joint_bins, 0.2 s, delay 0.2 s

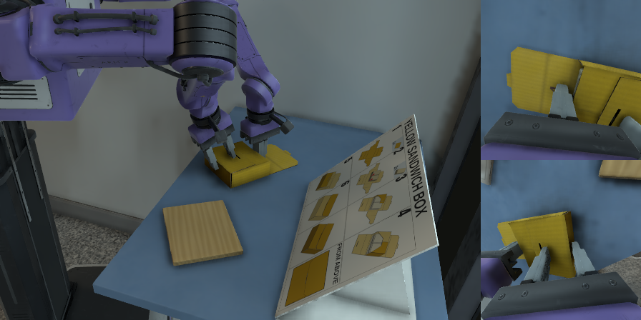R joints 98 12 55 111 -103 -60 9, 410 29 50, 30 17 -94, -82 -46 -34, 44. L joints 94 17 52 84 76 63 -11, 517 84 14, 7 3 -100, -86 -50 -8, 0. Torso joints 747. Base. Camera 349 -844 592, 10 84 -53, 99 -9 5

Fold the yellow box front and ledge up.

128 128 128 129 127 128 129 118 124 129 132 104 141 134 97 0 128 128 128 128
